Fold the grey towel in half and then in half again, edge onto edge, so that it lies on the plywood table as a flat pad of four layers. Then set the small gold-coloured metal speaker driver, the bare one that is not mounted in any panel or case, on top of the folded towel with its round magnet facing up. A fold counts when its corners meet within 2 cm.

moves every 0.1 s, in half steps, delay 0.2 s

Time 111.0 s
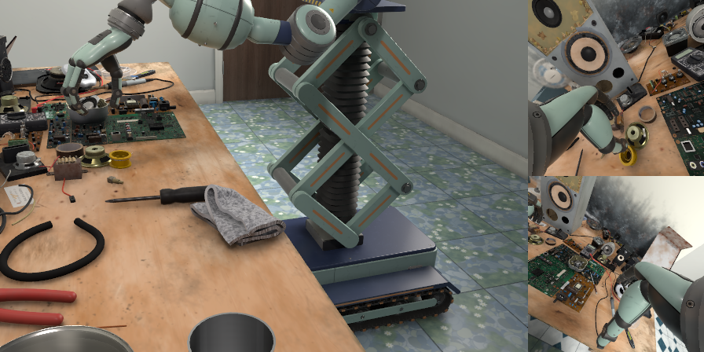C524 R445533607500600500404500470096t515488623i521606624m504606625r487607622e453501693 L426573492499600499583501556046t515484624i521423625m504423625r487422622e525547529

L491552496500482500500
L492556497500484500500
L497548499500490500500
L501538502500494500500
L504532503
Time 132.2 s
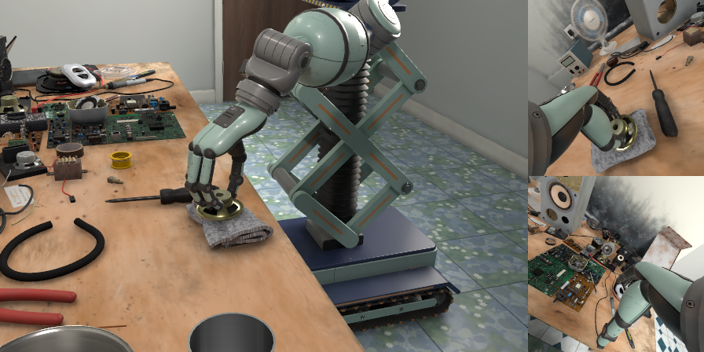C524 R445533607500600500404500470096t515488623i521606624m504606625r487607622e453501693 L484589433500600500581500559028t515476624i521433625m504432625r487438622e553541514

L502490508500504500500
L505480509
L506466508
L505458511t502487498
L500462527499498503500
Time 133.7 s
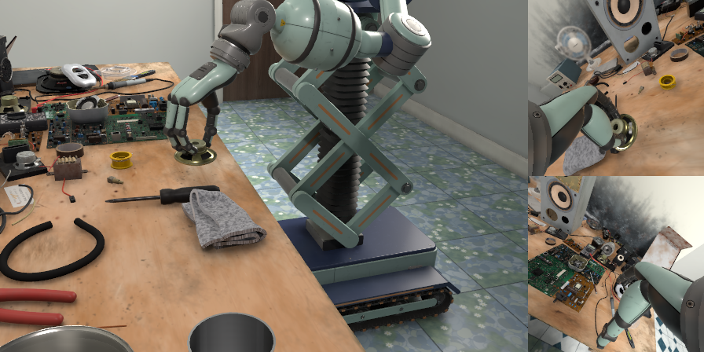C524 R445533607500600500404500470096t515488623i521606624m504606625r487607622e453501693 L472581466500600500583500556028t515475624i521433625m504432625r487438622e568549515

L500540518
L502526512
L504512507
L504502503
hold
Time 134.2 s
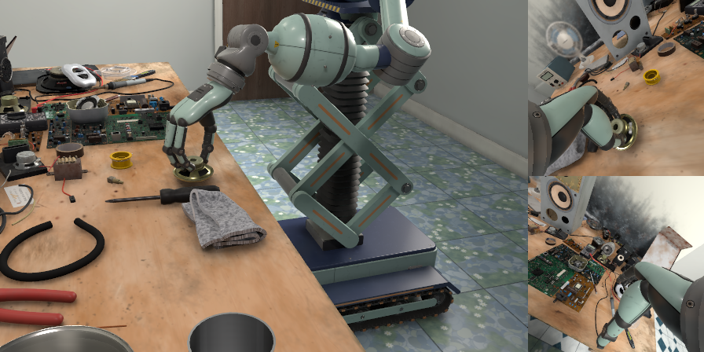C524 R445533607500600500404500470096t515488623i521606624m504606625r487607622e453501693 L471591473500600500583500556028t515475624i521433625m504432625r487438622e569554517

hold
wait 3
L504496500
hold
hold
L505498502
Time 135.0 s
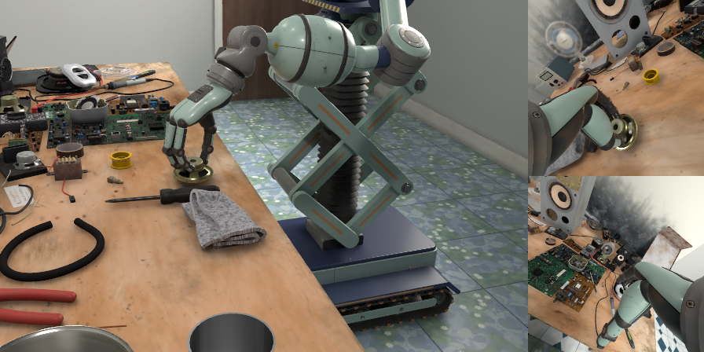C524 R445533607500600500404500470096t515488623i521606624m504606625r487607622e453501693 L471591472500600500583500556028t515475624i521433625m504432625r487438622e569554517

L505500502498500501500
L505502502
L505504502
L504506503
L504508503
L505508502
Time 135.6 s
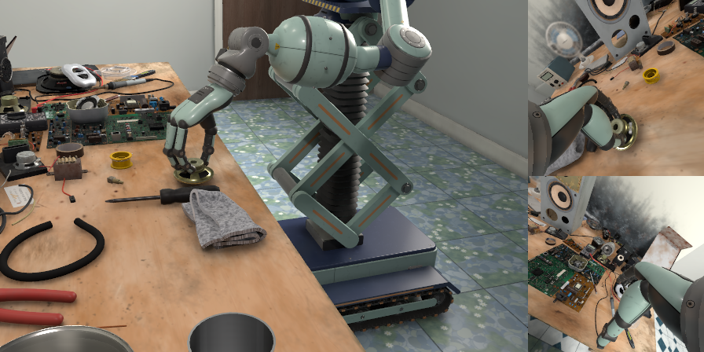C524 R445533607500600500404500470096t515488623i521606624m504606625r487607622e453501693 L471592472500600500583500556028t515475624i521433625m504432625r487438622e570554517

L505508502
L505508502
L505506502
L504496503
hold
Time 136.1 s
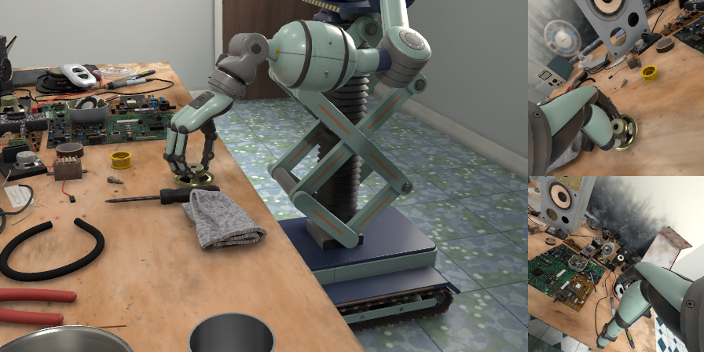C524 R445533607500600500404500470096t515488623i521606624m504606625r487607622e453501693 L471595473500600499583501556028t516475624i521433625m504432625r487438622e570555518

hold
hold
R504498503
L504498500
Lt500489497i500507498m500504499
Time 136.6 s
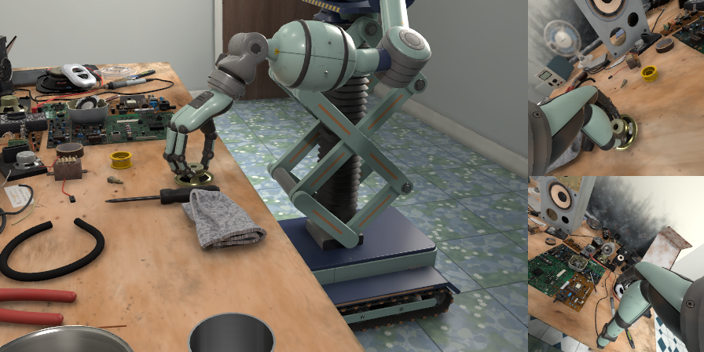C524 R445533607500600500404500470096t515488623i521606624m504606625r487607622e453501693 L471594473500600500583500556028t516475624i521433625m504432625r487438622e570555518

L504498500t500498500i500501500m500501500
Lt500501500i500499500m500499500r500499500
hold
Lt500500499i500499500m500499500r500498500
Lt500501500m500499500r500498500
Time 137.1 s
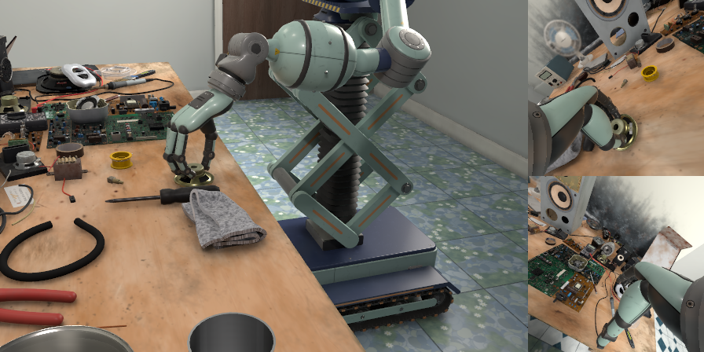C524 R445533607500600500404500470096t515488623i521606624m504606625r487607622e453501693 L471594473500600500583500556031t515477624i521431626m504431625r487437622e570555518

Lt500504500i500496500m500496500r500496500
Lt500508500i500492500m500492500r500490500
Li500491500m500492500r500489500
Lr500489500
Lr500493500
Lm500499500
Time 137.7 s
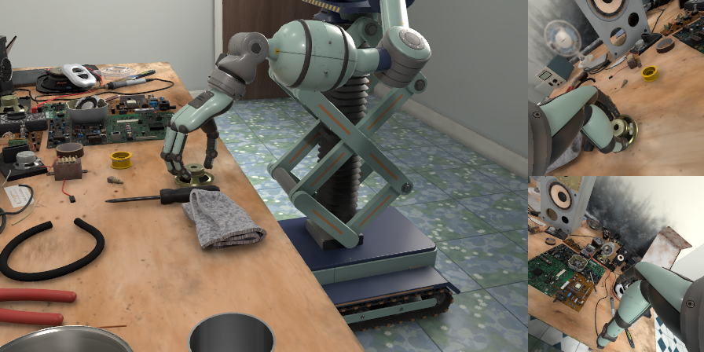C524 R445533607500600500404500470096t515488623i521606624m504606625r487607622e453501693 L471594473500600500583500556046t515484624i521424626m504423625r487427622e570555518

hold
hold
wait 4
L505494502
L504480500
L504462500
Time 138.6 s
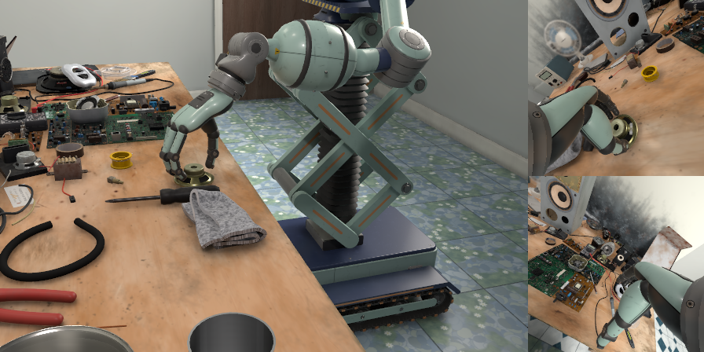C524 R445533607500600500404500470096t515488623i521606624m504606625r487607622e453501693 L471594473500600500583500556050t515486624i521421626m504421625r487420622e570555518

L503444501
L503438489
L504438464497500504500
L505448439496498505500
L504460417494498505500
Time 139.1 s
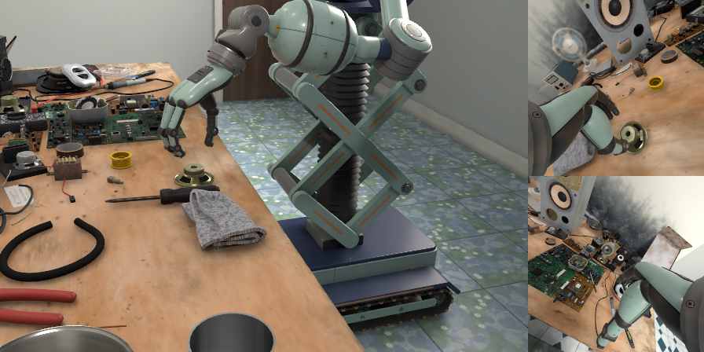C524 R445533607500600500404500470096t515488623i521606624m504606625r487607622e453501693 L471582471500600499583501556050t515486624i521421626m504421625r487420622e569551516

L503470406495498507500
L502472404493498508500
L502474409492498506500
L504476421492498506500
L505478432494498505500
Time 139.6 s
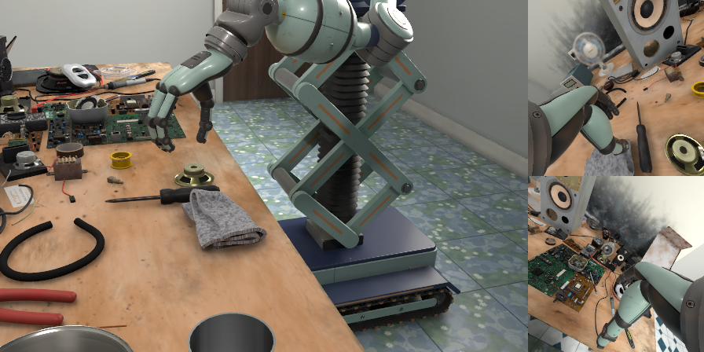C524 R445533607500600500404500470096t515488623i521606624m504606625r487607622e453501693 L470572446494600494582508557050t515486624i521421626m504421625r487420622e559544514

L506480450496498505500
L504478473
L504484491
L505492502
hold
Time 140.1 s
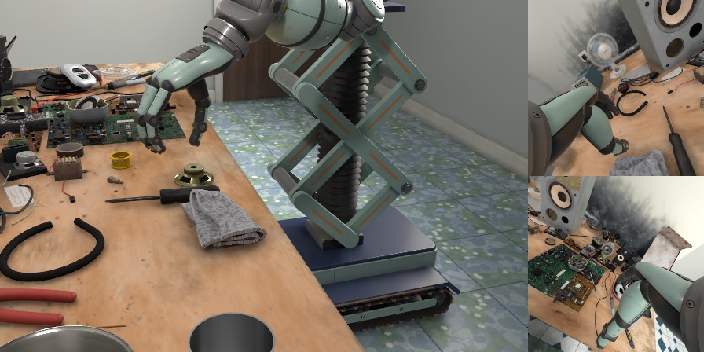C524 R445533607500600500404500470096t515488623i521606624m504606625r487607622e453501694 L470566431490599491581513557050t515486624i521421626m504421625r487420622e545533514

L506498508
hold
L506498508498500501500
hold
hold
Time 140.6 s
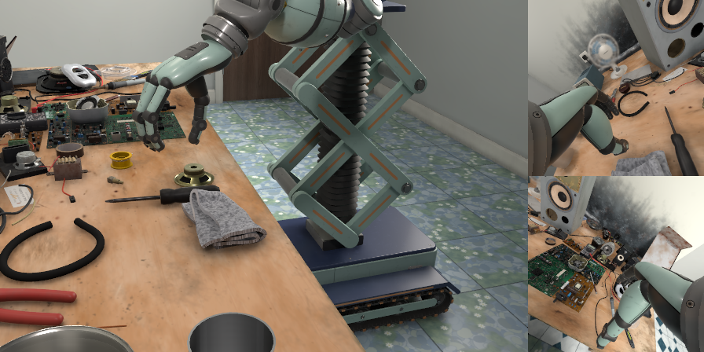C524 R445533607500600500404500470096t515488623i521606624m504606625r487607622e453501694 L470566430490599491581513557050t515486624i521421626m504421625r487420622e544531514

L516510505499500498500t500503500i500497500m500497500r500497500
L527524504499500494500t500507500i500493500m500493500r500493500
L538536503497500490500t500510500i500490500m500491500r500491500
L546544501498502488500t500511500i500489500m500490500r500490500
L550548501498502488500t500511500i500489500m500489500r500489500
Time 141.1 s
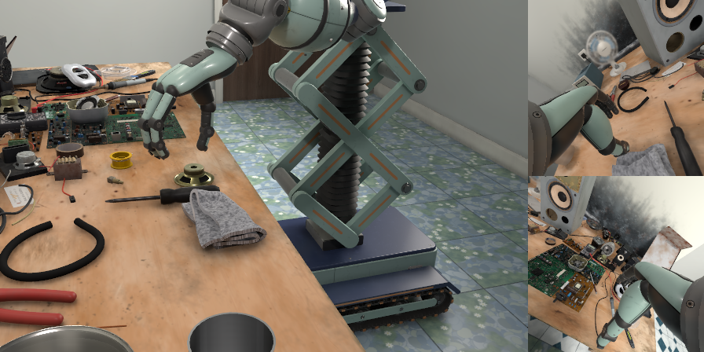C524 R445533607500600500404500470096t515488623i521606624m504606625r487607622e453501693 L473569430493599489581511557059t515490624i521416626m504416625r487415622e546533513

L548546502497502486500t500511500i500490500m500489500r500489500
L541546501496502488500t500511500i499493500m500489500r500490500
L533546503498502492500t500509499i500491499m500490500r500490499
L525542505499502494500
L514536506i500496499
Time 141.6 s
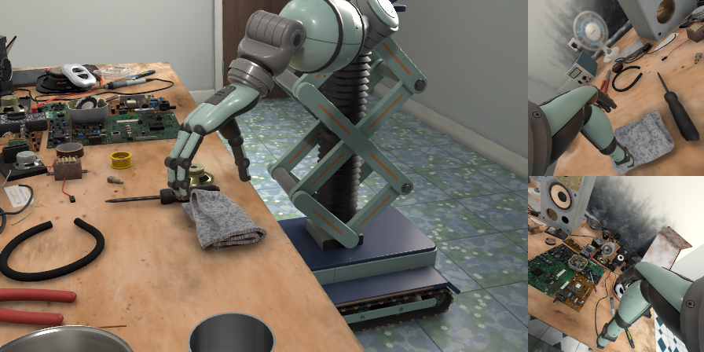C524 R445533607500600500404500470096t515488623i521606624m504606625r487607622e453501693 L483581428504599487583504555091t515507624i521400626m504400626r487400622e551538513

L509532509r500499500
L505530511
L505528509
L506526508
L506522508
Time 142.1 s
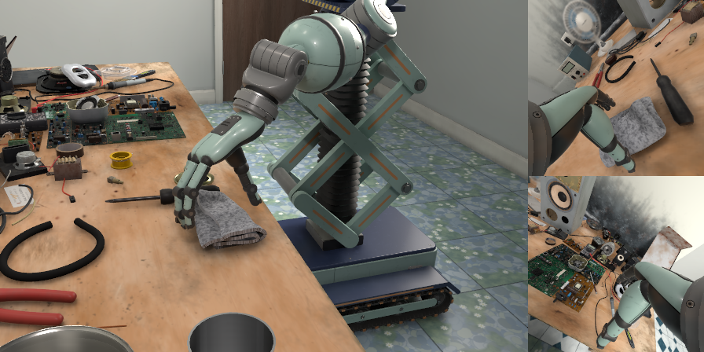C524 R445533607500600500404500470096t515488623i521606624m504606625r487607622e453501693 L486592428507599486584502554096t515512623i521394624m504394626r487393621e551541514

L507516510
L513506511
L520500512
L522494511
L520492512
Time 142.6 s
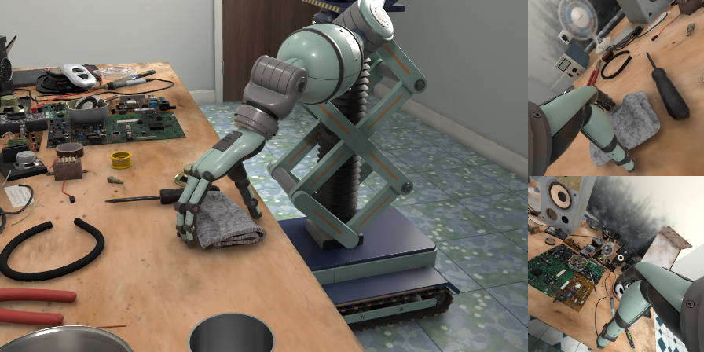C524 R445533607500600500404500470096t515488623i521606624m504606625r487607622e453501694 L487597428507599486584502554096t515512623i521394624m504394626r487393621e550542515

L520488512
L520484512
L524482512
L527482513500498500500
L528482515
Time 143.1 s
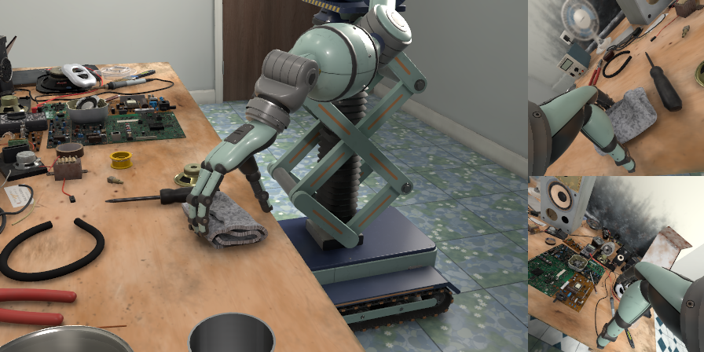C524 R445533607500600500404500470096t515488623i521606624m504606625r487607622e453501693 L491594430507599486584502554096t515512623i521394624m504394626r487393621e558545514

L530480514
L531480513
L533480512
L537482515e525490496
L538484517
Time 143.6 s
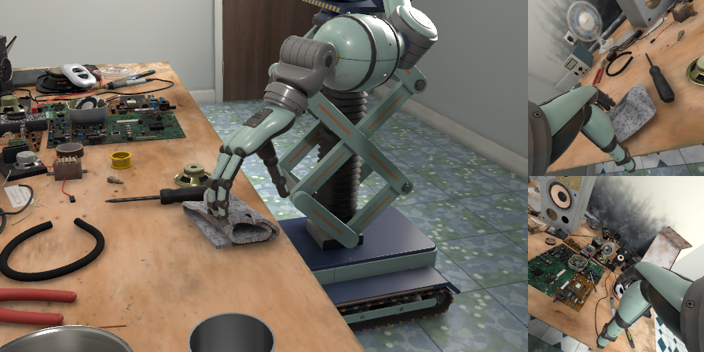C524 R445533607500600500404500470096t515488623i521606624m504606625r487607622e453501693 L497589432507599486584502555096t515512623i521394624m504394626r487393621e570545513

R503498501 L540488517
L543490518
L546496519
L547498521
L545502522e527506509
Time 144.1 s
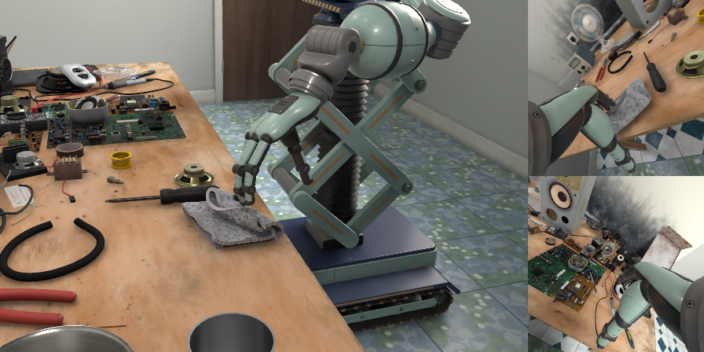C524 R445533607500600500404500470096t515488623i521606624m504606625r487607622e453502693 L506586436507599486584502555096t515512623i521394624m504394626r487393621e584540512

L545506522e523512510
L542510521e519514511
L535502520e514506506
L523478515e507492501
L511450508e495474491
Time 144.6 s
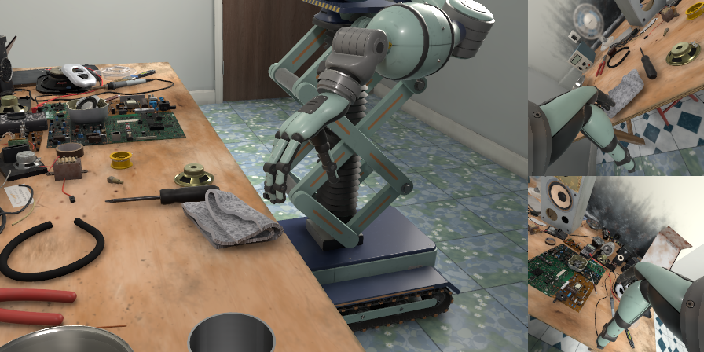C524 R445533607500600500404500470096t515488623i521606624m504606625r487607622e453501693 L517587440507599486584502555096t515512623i521394624m504394626r487393621e596541515

L491436500501502502500
L475440495502502504500
L470460493503502505500
L472480494
L480490492502500504500e461468482
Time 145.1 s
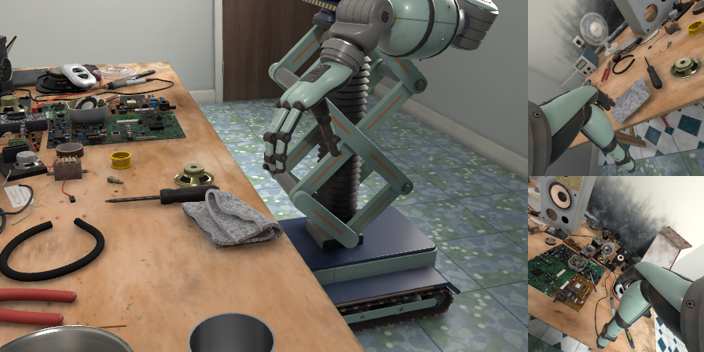C524 R445533607500600500404500470096t515488623i521606624m504606625r487607622e453501694 L516576440506599486584503554096t515512623i521394624m504394626r487393621e596537514

L482490491502500504500e457484486
L480492492500502504500e454500490
L475490490501502506500e445516494
L465490489501502506500
L455488487501502506500
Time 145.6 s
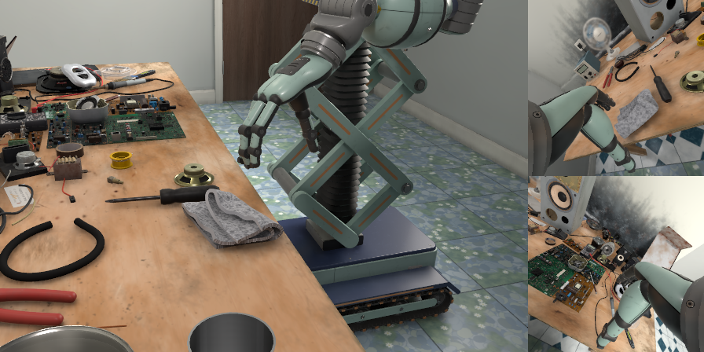C524 R445533607500600500404500471096t515488623i521606624m504606625r487607622e453502694 L506572435502599488584505553096t515512623i521394624m504394626r487393621e589530510

L450490485501502506500e389542503
L446486483502502508500e378530507
L444486484502502508500e374506509
L445484485502502508500e376478508
L460480492e403464507
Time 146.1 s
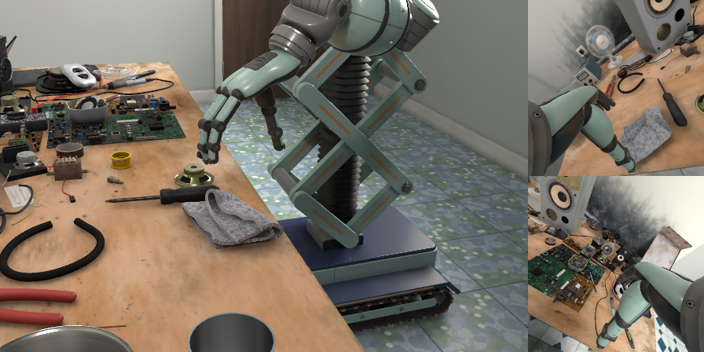C524 R445533607500600500404500470096t515488623i521606624m504606625r487607622e453502694 L492569430495599491585509552096t515512623i521394624m504394626r487393621e569536510

L479480499e435468504
L495486503499500503500
hold
L505498506
hold
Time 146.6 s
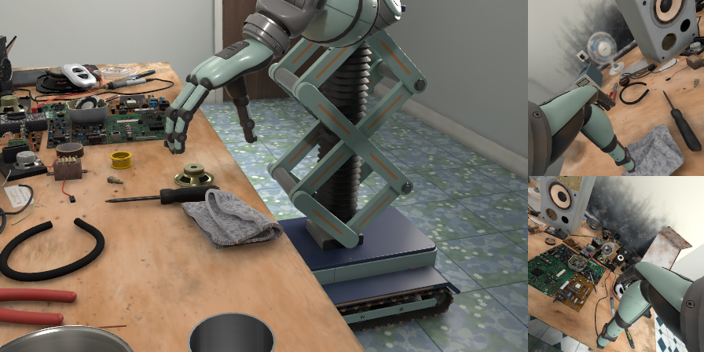C524 R445533607500600500404500470096t515488623i521606624m504606625r487607622e453502694 L484564427492599492585511551096t515512623i521394624m504394626r487393621e552531511

L506502508
L513514511501498497500
L521530514502498495500
L531548516503498492500
L537562519504496491500
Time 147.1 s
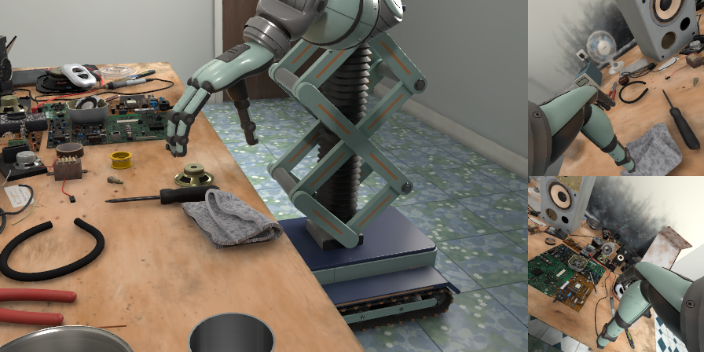C524 R445533607500600500404500470096t515488623i521606624m504606625r487607622e453501693 L485567428494599492585509552096t515512623i521394624m504394626r487393621e553532511

L535566520504496491500
L530562518503496492500
L521554514502496495500
L514546511
L508540507502500499500
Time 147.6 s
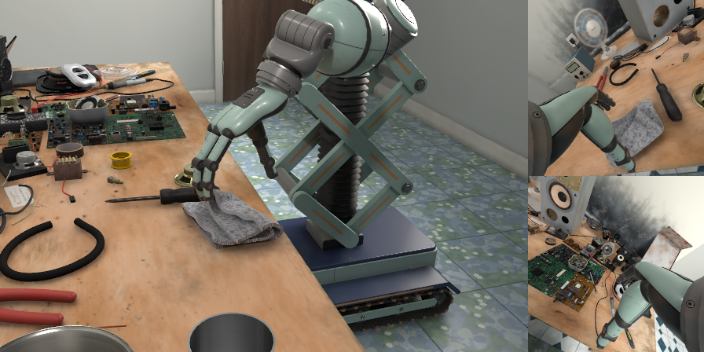C524 R445533607500600500404500470096t515488623i521606624m504606625r487607622e453502693 L492583431502600495584501554096t515512623i521394624m504394626r487393621e560541512

L505536506
L504528507
L505520506
L513512507
L519504511
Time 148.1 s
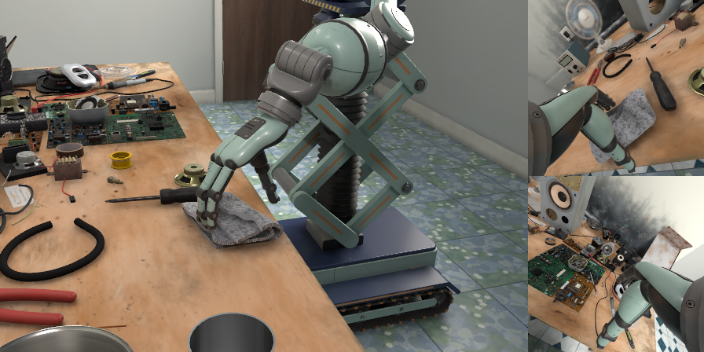C524 R445533607500600500404500470096t515488623i521606624m504606625r487607622e453502693 L493593431503600496584500554096t515512623i521394624m504394626r487393621e559544514

L524498512
L526496516
L528494515
L532492515
L535488516
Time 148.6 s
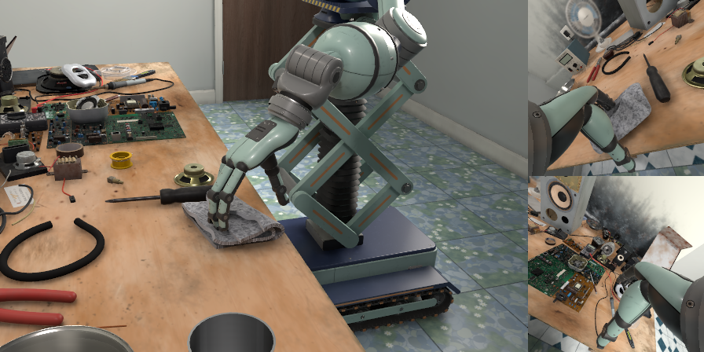C524 R445533607500600500404500470096t515488623i521606624m504606625r487607622e453502694 L497594433503600495584500554096t515512623i521394624m504394626r487393621e565546514

L538488517
L541490519
L542494521
L544496520
L545500522
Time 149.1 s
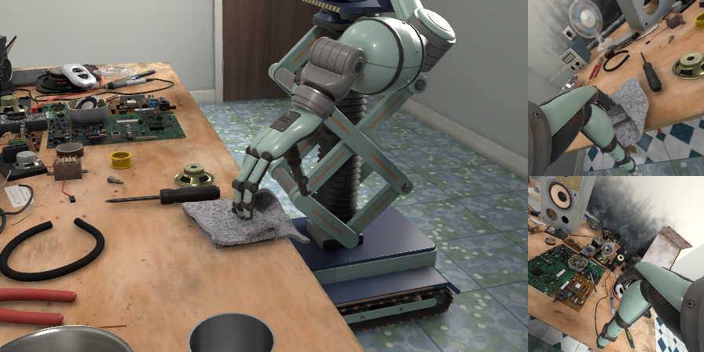C524 R445533607500600500404500470096t515488623i521606624m504606625r487607622e453502693 L506591437503600495584500554096t515512623i521394624m504394626r487393621e579547514

L545502522
L545502522
L542504521
L541506522
L541506522
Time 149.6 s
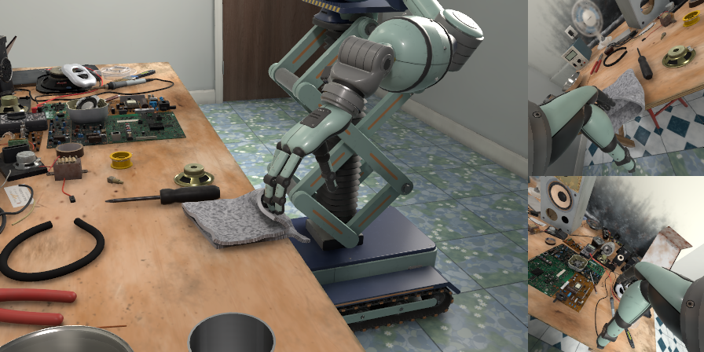C524 R445533607500600500404500470096t515488623i521606624m504606625r487607622e453502693 L517591441503600495584500555096t515512623i521394624m504394626r487393621e592547516

L540506520
L536504517500500500500
L531498516
L522474511
L509448504
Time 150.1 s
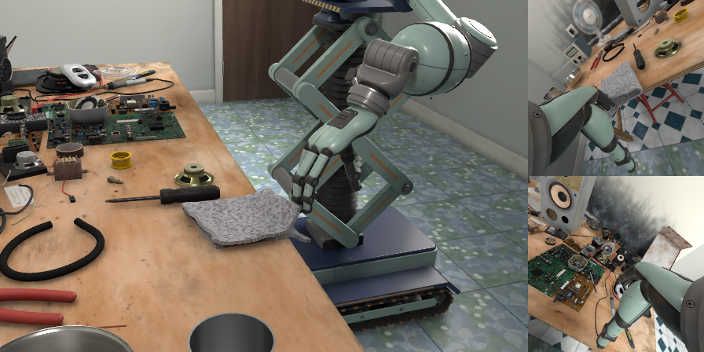C524 R445533607500600500404500470096t515488623i521606624m504606625r487607622e453502693 L526593445503600495584500555096t515512623i521394624m504394626r487393621e601551521

L490436498
L469438491501502502500e468450465
L449452484500502504500e456442458
L435468479500502504500
L438478480500502504500
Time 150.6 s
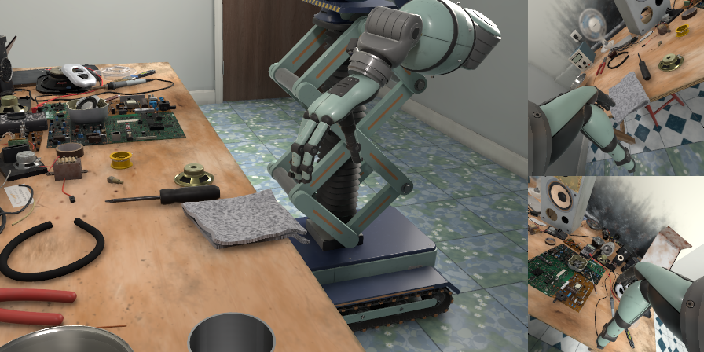C524 R445533607500600500404500470096t515488623i521606624m504606625r487607622e453501693 L524580445502600495584501554096t515512623i521394624m504394626r487393621e602547519

L452480484
L464484487497500504500
L469486487
L464486487497500504500
L456484484498502505500e412530496
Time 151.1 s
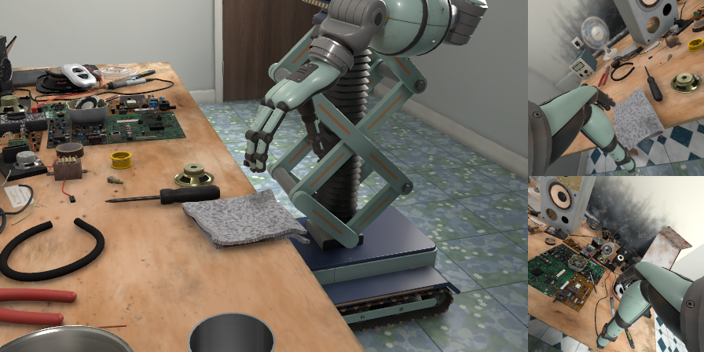C524 R445533607500600500404500470096t515488623i521606624m504606625r487607622e453502694 L508574439499600495585503553096t515512623i521394624m504394626r487393621e590534512

L449486484e391540502
L445484485499502503500e383528504
L443482485497502504500e381508505
L442480483498500505500e380486508
L443478485498500505500e381466510
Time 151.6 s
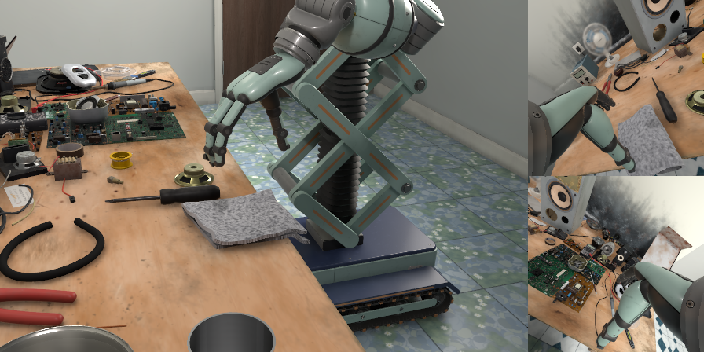C524 R445533607500600500404500471096t515488623i521606624m504606625r487607622e453502694 L494570433496600494585506552096t515512623i521394624m504394626r487393621e571538511

L458478492497502504500
L478478500
L495486503
L503494505
hold
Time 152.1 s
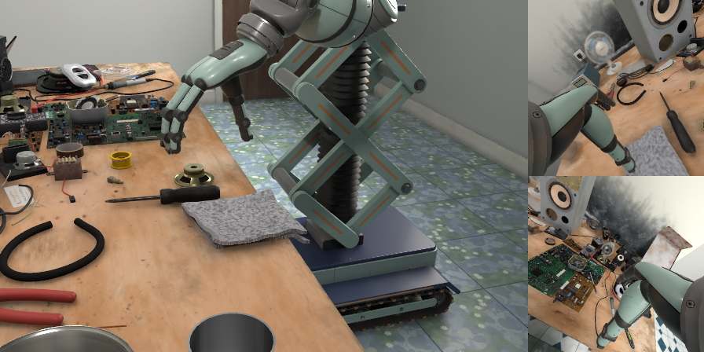C524 R445533607500600500404500470096t515488623i521606624m504606625r487607622e453501694 L482565429494600494586509551096t515512623i521394624m504394626r487393621e551532512

hold
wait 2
L513498503503492505500t500498501i500506502m500503500r500504500
L521498496507486510500t500494501i500510501m500506499r500507500
L527496491509480513500t500491501i500512501m500509500r500510500
L530496489511474517500t500489501i500510500m500510500r500510500
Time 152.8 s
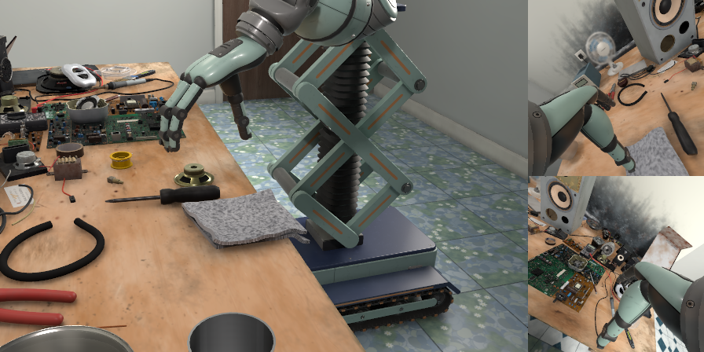C524 R445533607500600500404500470096t515488623i521606624m504606625r487607622e453501694 L482564429492600494584510553096t515512623i521395625m504394626r487394621e551532512

L532496488512470519500t500490500i500509499m500511500r500510500
L534494487512470519500t500494499i500510500m500511500r500510500
L534496487512470519500t500496499i500510500m500511500r500511500
L531496486512472519500t500494500i500510500m500511500r500511500
L533496485512472519500t500491500i500511500m500511500r500511500
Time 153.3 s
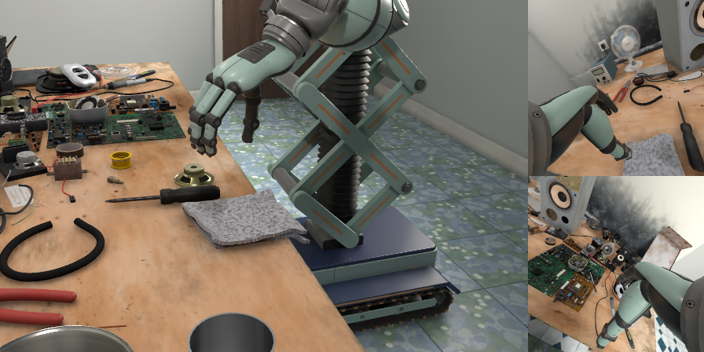C524 R445533607500600500404500470096t515488623i521606624m504606625r487607622e453501694 L489563424478598501568514572070t515497625i521414625m504411625r487410621e557533511

L534498487511470517500t500490500i500510500m500511500r500511500
L534498487511470517500t500490500i500505500m500505500r500505500
L534498487512472519500t500490500i500503500m500505500r500505500
L538502487512472519500t500498500m500501500r500503500
L544506489514472518500t500496499i500505499m500504499r500503500
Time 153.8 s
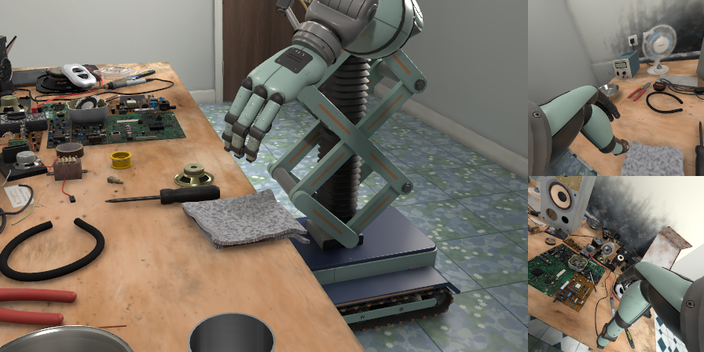C524 R445533607500600500404500470096t515488623i521606624m504606625r487607622e453501694 L496562418461592504543514589042t515485625i521429626m504427625r487427621e563536511

L550510488514472518500t500498500i500501500m500501500r500501500
L557518489511470517500t500495500m500502500
L571530490511470517500t500494499i500502500m500501500
L583538491511472517500t500499500i500499500
L591544489511474517500t500499500
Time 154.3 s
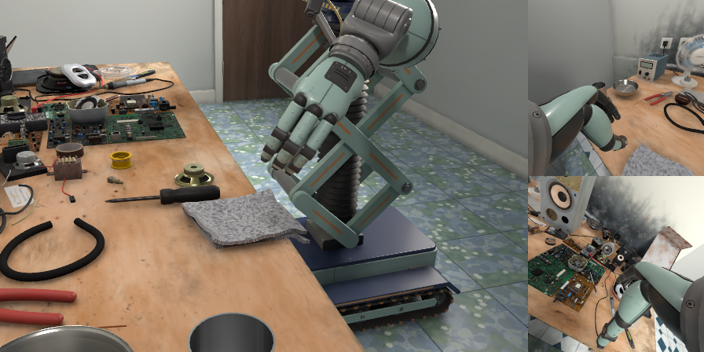C524 R445533607500600500404500470096t515488623i521606624m504606625r487607622e453501694 L507564413445584503515507599033t515478625i521432625m504430625r487430621e571540511

L594550490511474517500
L595552492513472516500
L593552493513472516500
L592548491511474517500
L588546491510474515500
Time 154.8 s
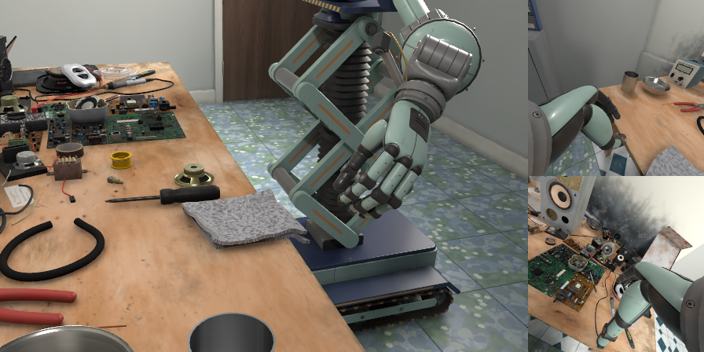C524 R445533607500600500404500470096t515488623i521606624m504606625r487607622e453501694 L530576408433574496489496599030t515476624i521431625m504431625r487430621e583547515

L573542494509478513500
L557536498507484510500
L535524498505490504500
L516512501
L505504504500498500500
